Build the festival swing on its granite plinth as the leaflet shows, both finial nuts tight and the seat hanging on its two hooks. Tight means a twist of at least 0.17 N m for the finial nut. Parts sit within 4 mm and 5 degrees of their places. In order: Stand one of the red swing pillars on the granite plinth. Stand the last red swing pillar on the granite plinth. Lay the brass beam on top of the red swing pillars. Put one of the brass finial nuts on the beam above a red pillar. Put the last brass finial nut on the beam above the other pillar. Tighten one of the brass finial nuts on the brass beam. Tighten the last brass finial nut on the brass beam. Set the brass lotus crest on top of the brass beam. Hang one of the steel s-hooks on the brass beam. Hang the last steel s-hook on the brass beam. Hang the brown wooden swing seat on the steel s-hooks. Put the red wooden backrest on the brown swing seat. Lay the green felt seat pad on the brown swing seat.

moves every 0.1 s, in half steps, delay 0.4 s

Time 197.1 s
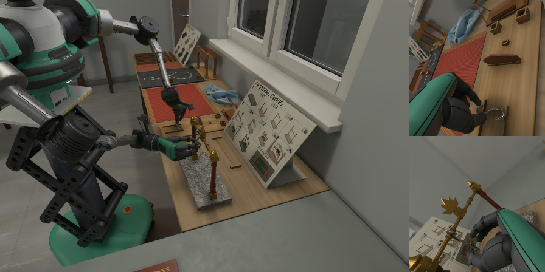C535 R492637430593505535535500406022t515528624i524565626m507565625r490542564l478540557e420592372 L470662513479597510455500411004t515467625i516439625m506457574r490460566l479461559e435563544

R476498492r500499501
R489498497
Rl500499501
hold
hold
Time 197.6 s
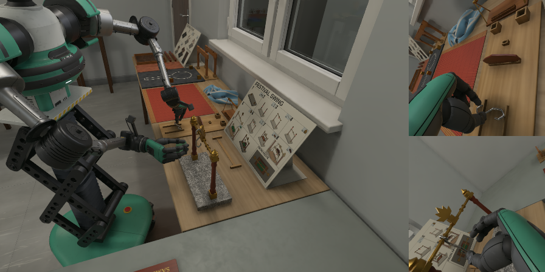C535 R483637427593505535535500406022t515528624i524565626m507565625r490541565l478540559e418592367 L470662513479597510455500411004t515467625i516439625m506457574r490460566l479461559e435563544

L499512501
L496524501
L496528501
L496526501500498500500
L494522503
L496516501
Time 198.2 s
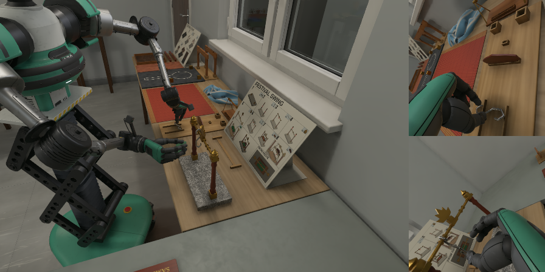C535 R482637427593505535535500406022t515528624i524565626m507565625r490540566l478539560e417592367 L470664513479597510455500411004t515467625i516439625m506457574r490460566l479461559e436564543

L499510501
hold
hold
hold
Lt500494499i500504500
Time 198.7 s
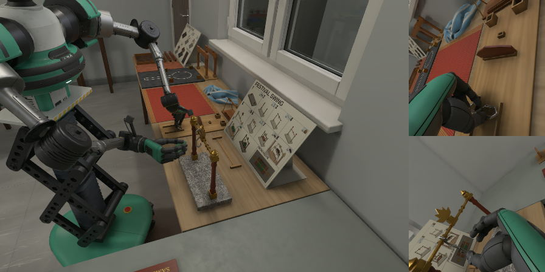C535 R482637427593505535535500406022t515528624i524565626m507565625r490540566l478539560e417592367 L469670514479597510456500410004t515467625i516439625m506457574r490460566l479461559e436567541

hold
Lt500495500i500505500
L499500499t500497500i501505500
Lt500497500i501505500
Lt500496500i500501500
Lt501497499i501505498m500500499
Lt501496498i501507497m500500497r500500497l500500498
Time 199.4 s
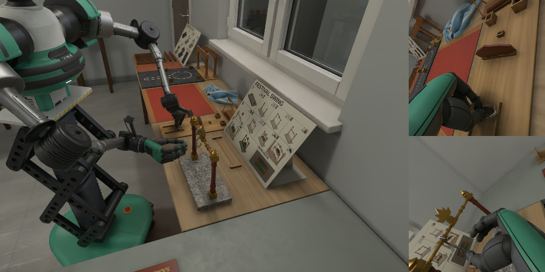C535 R482637427593505535535500406022t515528624i524565626m507565625r490540566l478539560e417592367 L469670514479597510456500410000t515462624i516443626m506457574r490460566l479461559e436567541

Lt500495498i501509497
L500492500i501508498m500500497r500500497l500500497
L500476500i501506499m500500497r500500497
L500464500t501494499m500500497r500499498l500499498
L500464500
L500474500r499499499
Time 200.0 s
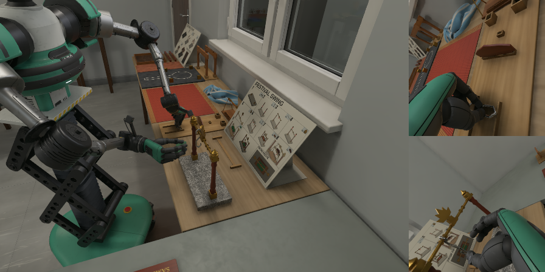C535 R482637427593505535535500406022t515528624i524565626m507565625r490540566l478539560e417592367 L469670514479597510456500410000t515461624i516445626m506456572r490460564l479461557e436567541

hold
hold
hold
R495500513507500510500t500501500i499498499m500499499 L508492482493494501500e509494492
R487500528515502522500t501505499i499496499m500497499r500501499l501501498 L516484461486488499500
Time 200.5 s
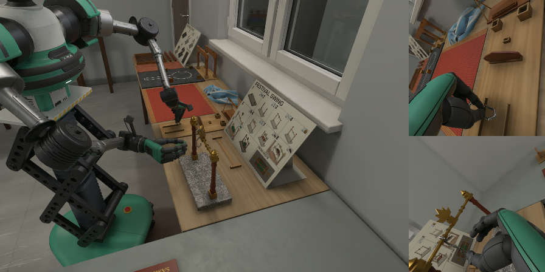C535 R482637427593505535535500406022t515528624i524565626m507565625r490540566l478539560e417592367 L469663514479597510456500410000t515461625i516445626m507456568r490459561l479460555e434564544

R483500543524504532500t501500500i500499500m500499500r500501500l501500500 L525474439479482498500
R479502554529504541500t501503500i500498500m500498500r500500499l501500499 L529470422475478499500
R476502563533504548500t500499501i500502501m500501501r500500501l500500501 L535466414472474499500
R474502567536504551500i500502500 L535466411470474497500e521500473
R473502568536504551500i500502500r500500501 L535468411470474497500e520496474
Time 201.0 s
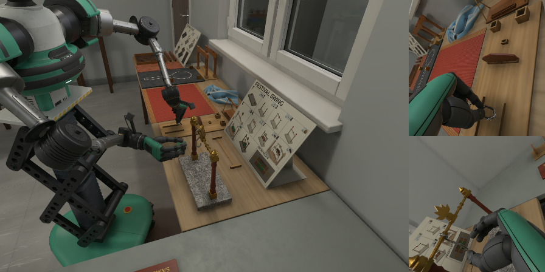C535 R481637430593511535534508406020t515529624i523563625m507564625r490540566l478539559e417592367 L471661509479598504460495409000t515461625i516445626m507456568r490459561l478459555e436563543

R474502567536502551500 L535468411469472499500e518500472
R478502558533502545500 L533470415472474499500e515504475
R481504550530502538500 L530474423473478497500e514506477
R495508539520502528500 L522480442479482498500e509504483
R510512532511500517500e515490522 L514484460486488499500
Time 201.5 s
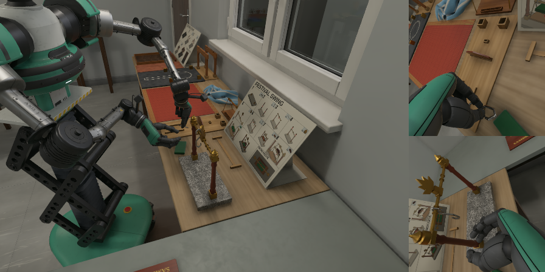C535 R474639448582540540515552416020t515529624i524564625m507564626r490540566l479539560e416595372 L481652483484595472484469406000t515461625i516445626m507456568r490459561l478459555e441563535

R520516525504500507500e525478521 L506492480t502493498i501506498
R525516518e519484521 L502498493497498500500t502494498
R517510509 L500500500
R506504503
hold
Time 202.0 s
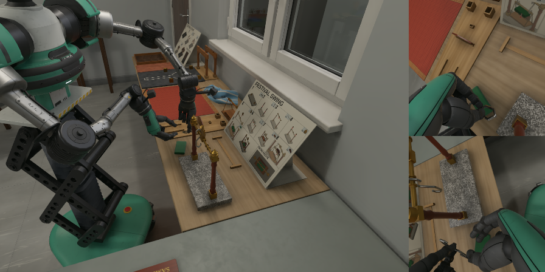C535 R472642460570552548498569428020t515529624i524564625m507564626r490540566l478539560e418595378 L487646466491588453499453412000t515461625i516445626m507456568r490459561l478459555e444564531

hold
hold
hold
R510508505501498499500
R517516509500496497500
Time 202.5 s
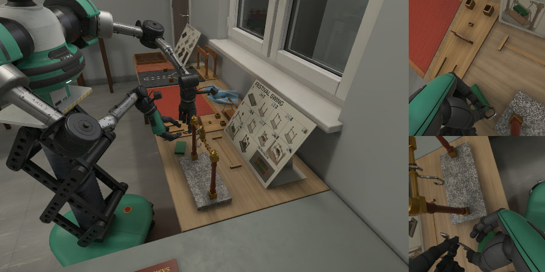C535 R475644462570552548497569428020t515529624i524564625m507564626r490540566l478539560e419594380 L487646466492587452499452412000t515461625i516445626m507456568r490459561l478459555e444564531

R519518512500496497500
R518514514
R516512512500498500500
R512508510
R507504505
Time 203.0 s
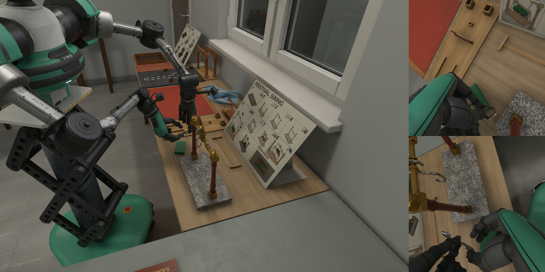C535 R478647464570551549500569428020t515529624i524564625m507564626r490540566l478539560e419594382 L487646466492587452499452412000t515461625i516445626m507456568r490459561l478459555e444564531

hold
R500500500
hold
Rt500503500i500497500m500497500
Rt500505500i500495500m500494500
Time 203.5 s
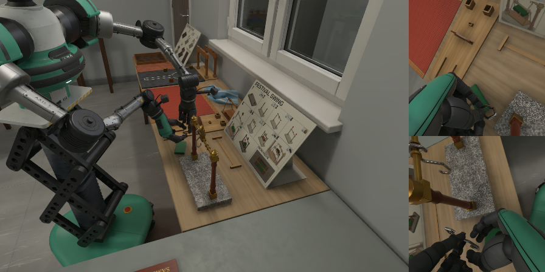C535 R481649466570551550501569428020t515529624i524564625m507564626r490540566l478539560e420594385 L487646466492587452499452412000t515461625i516445626m507456568r490459561l478459555e444564531

Rt500505500i500495500
Rt500505500i500495500m500494500
Rt500505500i500495500m500494500
Rt499505500i500495500m500494500
Rt499505500i500494500m500495500
Rt500501500m500498499
Rt501506498i499498499m499497498r500500499l500500499
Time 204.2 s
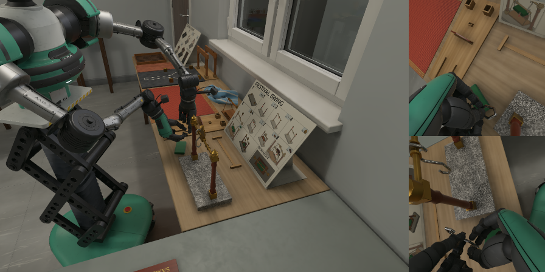C535 R481649466570551550501569428007t516535625i524558626m507557626r490540566l478539560e420594385 L487646466492587452499452412000t515461625i516445626m507456568r490459561l478459555e444564531

Rt501508497i499498498m499496497r500500497l501500497
Rt501510497i499497498m499495498
Rr500500497
Ri499496499r500500497l500500498
Rm500495498l500500498
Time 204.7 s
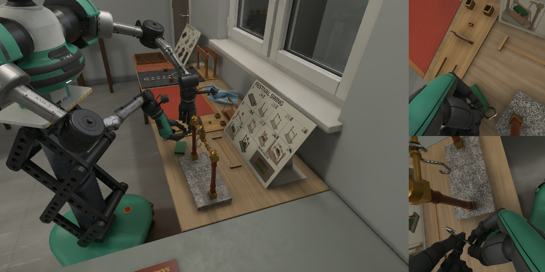C535 R481649466570551550501569428002t515537625i524554626m506553626r490540566l478539559e420594385 L487646466492587452499452412000t515461625i516445626m507456568r490459561l478459555e444564531

Rr500500497l500500498
Lt501496499i501504499
Rr500501498l500501498 Lt500499500i500501500
Lt500501500i500499500
Lt500501500
Rt500509497r500501499 Lt500502500i500498500
